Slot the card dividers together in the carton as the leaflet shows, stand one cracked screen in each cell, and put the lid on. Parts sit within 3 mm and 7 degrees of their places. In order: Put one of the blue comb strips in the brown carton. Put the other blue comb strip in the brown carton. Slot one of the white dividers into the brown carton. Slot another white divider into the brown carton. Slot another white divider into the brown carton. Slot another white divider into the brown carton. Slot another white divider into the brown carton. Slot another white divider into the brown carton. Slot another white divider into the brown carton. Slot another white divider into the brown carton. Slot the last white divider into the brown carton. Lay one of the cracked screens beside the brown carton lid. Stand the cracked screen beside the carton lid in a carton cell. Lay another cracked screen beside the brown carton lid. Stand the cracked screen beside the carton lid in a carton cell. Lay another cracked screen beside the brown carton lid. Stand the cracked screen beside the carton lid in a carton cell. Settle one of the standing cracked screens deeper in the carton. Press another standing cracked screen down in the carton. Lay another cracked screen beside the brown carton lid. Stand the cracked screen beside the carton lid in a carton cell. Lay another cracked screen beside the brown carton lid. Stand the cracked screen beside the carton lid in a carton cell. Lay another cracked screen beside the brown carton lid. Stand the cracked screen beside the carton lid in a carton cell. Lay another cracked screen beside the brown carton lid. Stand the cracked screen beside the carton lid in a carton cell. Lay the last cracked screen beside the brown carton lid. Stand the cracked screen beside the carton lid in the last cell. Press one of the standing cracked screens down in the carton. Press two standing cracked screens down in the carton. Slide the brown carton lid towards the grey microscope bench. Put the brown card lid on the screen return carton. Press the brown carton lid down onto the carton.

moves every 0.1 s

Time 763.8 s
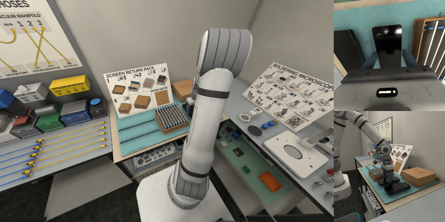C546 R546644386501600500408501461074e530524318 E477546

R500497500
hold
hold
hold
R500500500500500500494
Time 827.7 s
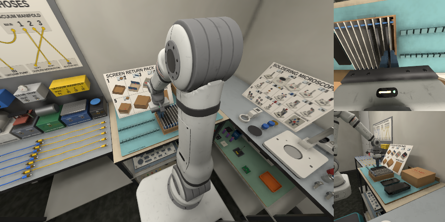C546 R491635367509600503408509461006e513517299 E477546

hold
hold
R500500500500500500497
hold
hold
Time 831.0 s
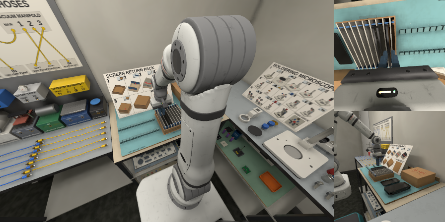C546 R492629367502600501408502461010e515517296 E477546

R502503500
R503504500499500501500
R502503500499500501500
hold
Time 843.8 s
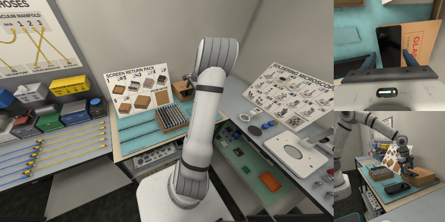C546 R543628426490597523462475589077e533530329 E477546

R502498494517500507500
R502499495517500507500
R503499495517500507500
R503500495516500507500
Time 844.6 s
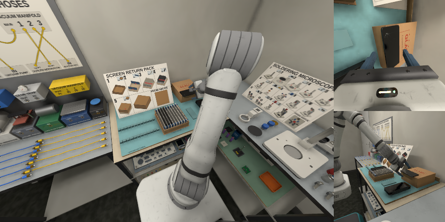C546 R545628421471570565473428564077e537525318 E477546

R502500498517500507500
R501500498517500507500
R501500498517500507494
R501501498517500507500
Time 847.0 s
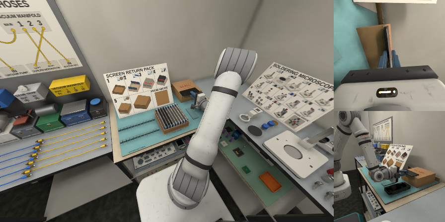C546 R545630422461512591496401511013e551538335 E477546

R500499500500500500496
hold
R500500500500500500497
R500500500
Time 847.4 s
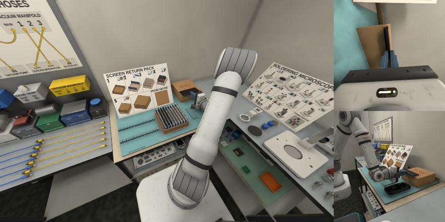C546 R545630422461512591496401511006e551538335 E477546

hold
hold
hold
R500500500500500500504
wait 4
R500494499
R500487499
R500476497
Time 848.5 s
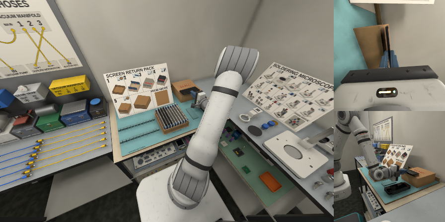C546 R545626422461512591496401511006e550537333 E477546

R499471496499499499500
R495473492498496495500
R490480488497492491500
R487489486496489488500
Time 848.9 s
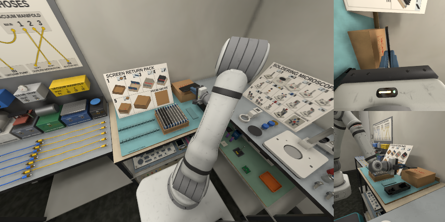C546 R543617419457517589488402513006e545529323 E477546

R485495485495488487500
R484498484494487486500
R483498483494487486500
R483498483494487486500
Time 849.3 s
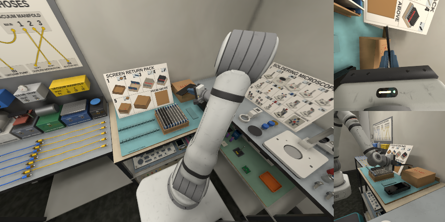C546 R536616411446535576464408517006e541524315 E477546

R483498484494487486500
R484498484494487485500
R485498483494487485500
R485498483494488486500
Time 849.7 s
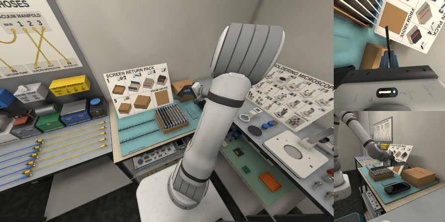C546 R530615405442551564445418516006e536521308 E477546

R485498483494488486500
R485497483494487486500
R486497483494487486500
R486498483494487486500
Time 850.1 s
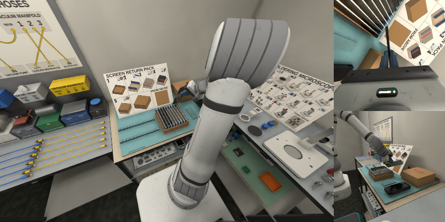C546 R524614397445569547426434510006e531518301 E477546

R486499483494487486500
R486498483495487486500
R487497483495487486500
R487497482494488486500
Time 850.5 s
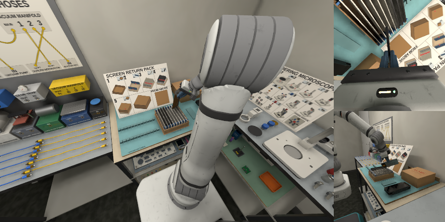C546 R518613390453582532413451499006e526517296 E477546

R488497483494488486500
R488497483494487486500
R488496483494487486500
R487496483494487485500
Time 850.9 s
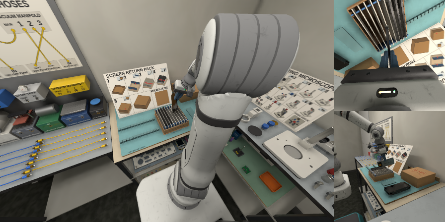C546 R513612383467593517406469486006e523516291 E477546

R487497484494487485500
R488497484494488486500
R489496484494488487500
R490495485494488487500
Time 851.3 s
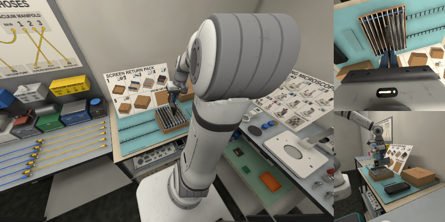C546 R508611376485599505405487471006e521515289 E477546

R490497487495489488500
R492503490496492491500
R494510492497494494500
R497516496498497497500
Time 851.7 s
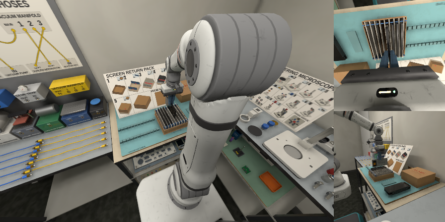C546 R505613373497600499408497461006e520516290 E477546

R499519498
R500518499
R500515500
R500508500
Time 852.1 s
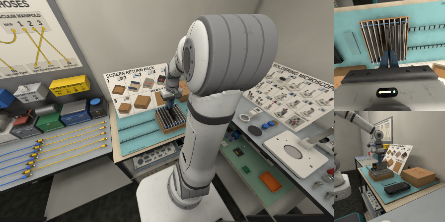C546 R505620372497600498408497461006e519516293 E477546

hold
hold
hold
R500502500
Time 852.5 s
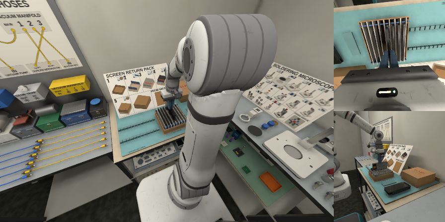C546 R505620372497600499408497461006e519516293 E477546

R501504500
R501506500
R501507501
R501510500
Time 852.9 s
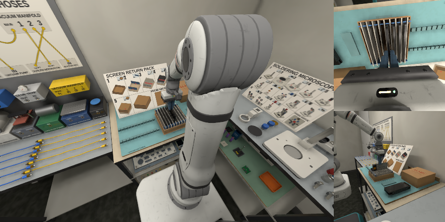C546 R506623372497600499408497461006e519516294 E477546

R500513500500500499500
R500515500
R500515500
R500513500
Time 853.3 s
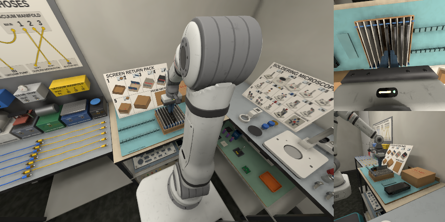C546 R506628372498600499408498461006e518517298 E477546

R500511500
R500509500
R500507500
R500506500
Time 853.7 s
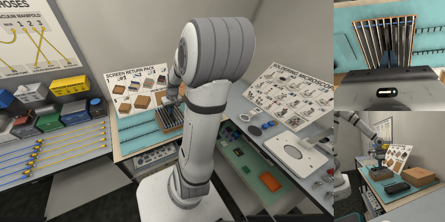C546 R506632372498600499408497461006e518518300 E477546

R500506500
R500506500
R500505500
R500503500
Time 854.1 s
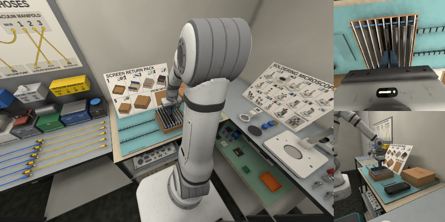C546 R506635373498600499408498461006e518518302 E477546

hold
hold
R500502500500500500515
R500502500500500500504
hold
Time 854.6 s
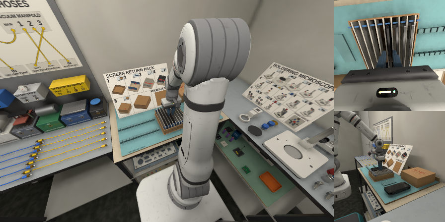C546 R506635372498600499408497461018e518518302 E477546

R500500500500500500494
R500499500500500500494
hold
R500499500500500500495
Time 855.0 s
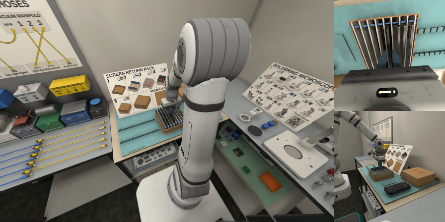C546 R506635373498600499408497461015e518518302 E477546

hold
R500500500
hold
hold
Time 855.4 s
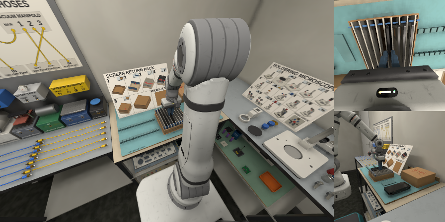C546 R506635373498600499408497461010e518518302 E477546

R500497500
R500493500
R501491500
R501491499
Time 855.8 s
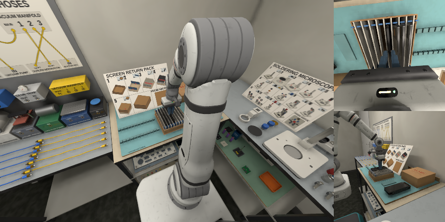C546 R506632373498600499408497461010e518518301 E477546

R500491500
R500490500
R502487501
R507485502
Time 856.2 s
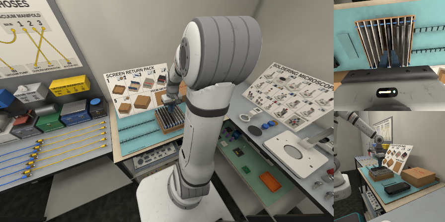C546 R506629373498600499408498461010e519517298 E477546

R518489506
R529496511
R540501515
R547502517500500500540
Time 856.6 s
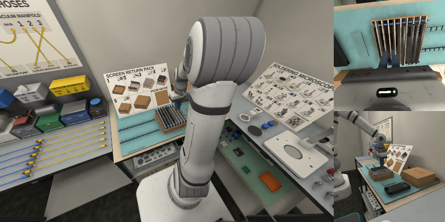C546 R519626378497600499408497461010e521517300 E477546

R551501518500500499540
R552501518500500499540
R551501518501500499540
R551501518501500499540
